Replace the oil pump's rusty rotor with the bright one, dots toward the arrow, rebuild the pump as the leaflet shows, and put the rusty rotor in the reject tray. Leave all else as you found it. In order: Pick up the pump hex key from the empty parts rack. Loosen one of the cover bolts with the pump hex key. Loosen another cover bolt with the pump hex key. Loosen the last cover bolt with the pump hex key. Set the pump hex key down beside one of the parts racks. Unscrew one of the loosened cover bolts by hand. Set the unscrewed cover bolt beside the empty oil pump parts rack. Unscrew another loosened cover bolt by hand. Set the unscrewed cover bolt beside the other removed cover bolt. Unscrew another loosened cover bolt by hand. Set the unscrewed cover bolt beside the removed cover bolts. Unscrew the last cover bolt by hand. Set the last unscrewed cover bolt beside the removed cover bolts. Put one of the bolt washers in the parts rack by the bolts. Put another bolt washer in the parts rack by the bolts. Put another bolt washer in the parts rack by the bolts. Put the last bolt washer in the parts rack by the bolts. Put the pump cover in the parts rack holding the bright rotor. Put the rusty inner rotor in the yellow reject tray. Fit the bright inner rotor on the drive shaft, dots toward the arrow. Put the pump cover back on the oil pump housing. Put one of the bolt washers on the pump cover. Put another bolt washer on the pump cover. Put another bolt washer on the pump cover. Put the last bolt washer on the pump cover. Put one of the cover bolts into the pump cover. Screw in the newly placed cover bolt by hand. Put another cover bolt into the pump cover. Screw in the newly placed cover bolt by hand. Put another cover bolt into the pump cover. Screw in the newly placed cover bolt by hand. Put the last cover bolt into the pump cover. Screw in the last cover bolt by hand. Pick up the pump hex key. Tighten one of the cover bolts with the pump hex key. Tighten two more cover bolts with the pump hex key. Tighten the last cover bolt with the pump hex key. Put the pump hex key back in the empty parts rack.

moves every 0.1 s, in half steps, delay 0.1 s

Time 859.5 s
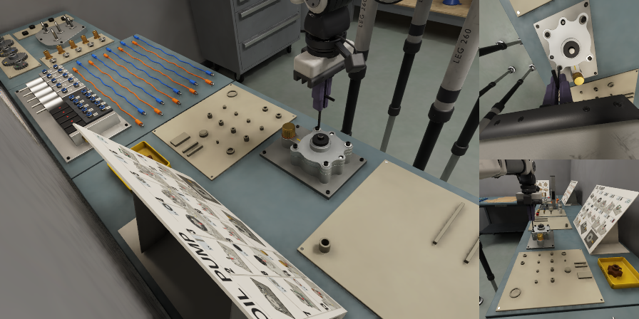C545 R531603387500600503421502439005e492548468

R500504500500482500500
R502504500500482502500
R500506500500480500500
R500504498502480500500
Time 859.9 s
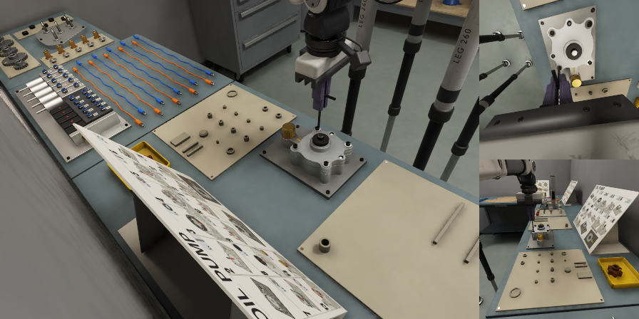C545 R531603387500600502430502429005e492549468

R500504498502482500500
R500504500500486500500
hold
R500502500
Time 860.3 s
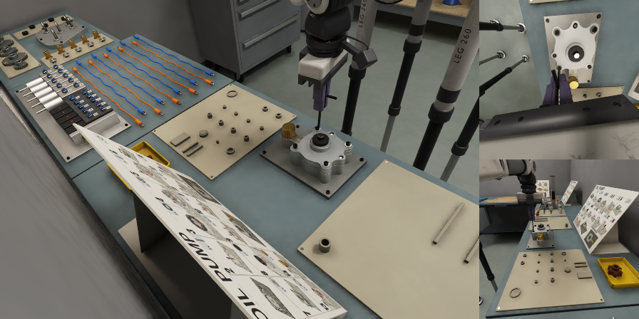C545 R531603387500600503440502420005e492550467

hold
R500500500
hold
hold
R498500500
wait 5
R500502498
R500504498
R500506500
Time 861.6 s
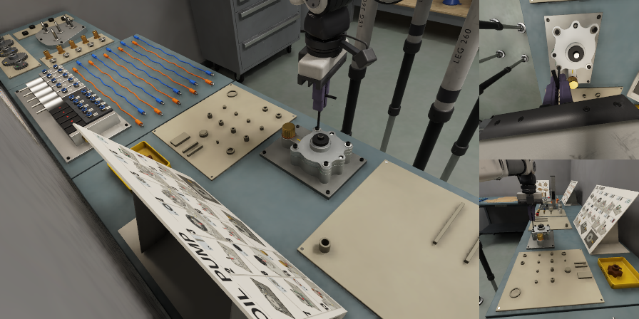C545 R530603387500600503440502420005e492550467

R500506500500504500500
R502504500500510500500
R502504500500516500500
R500504500500518500500
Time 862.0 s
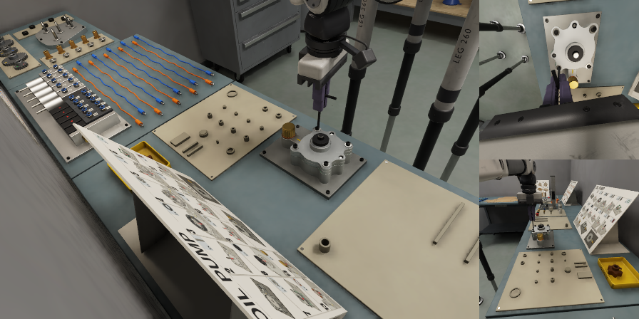C545 R530603387500600503437502422005e492550467

R498506500500520498500
R498504500500520498500
R500504500500518500500
R502504500500518502500
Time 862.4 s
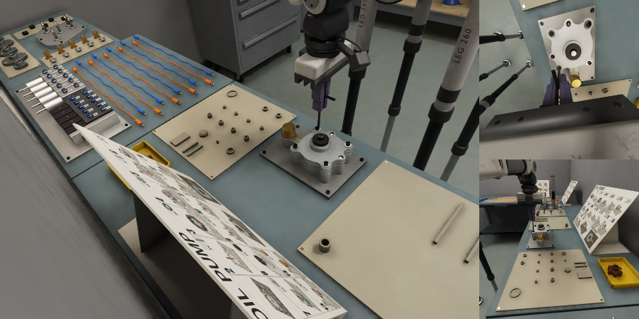C545 R530603387501600503427503432005e492549468

R500506500500518500500
R500504500500520500500
R500504500500520500500
R500504500500518500500
